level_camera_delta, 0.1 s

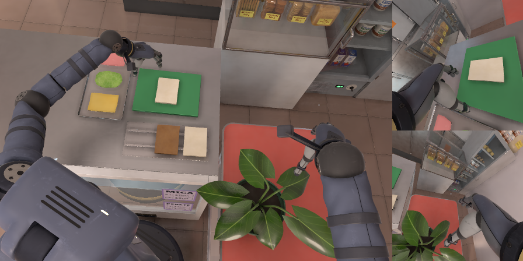R 317 660 260, 0 100 0, 52 0 85, 96, tips 15 -12 123, 21 106 124, 4 106 125, -13 107 122, -28 104 102. L -117 983 713, 1 100 0, -86 1 -51, 89, tips 15 5 125, 24 -99 126, 7 -99 125, -10 -40 66, -21 -39 60. Base. Camera 1072, 7 91 42, 100 -7 0

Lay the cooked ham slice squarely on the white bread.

R500500500 L475500517500482500500t500501500m500500500r500500500l500500499 B500500500
